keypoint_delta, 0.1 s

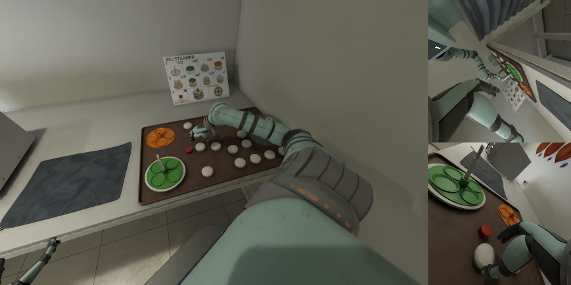R -66 502 474, 1 100 1, -96 0 27, 58, tips 13 4 105, 17 75 106, 3 75 105. L -420 410 36, -34 21 91, -94 0 -35, 81, tips 13 10 103, 18 -89 104, 3 -90 105. Base. Head -44 47. Camera 1550, 0 73 68, 100 0 0

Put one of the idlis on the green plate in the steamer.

R499513500505499498496499500i500500500m501500500 L500500500t500500500i500500500m500500500 B500500500
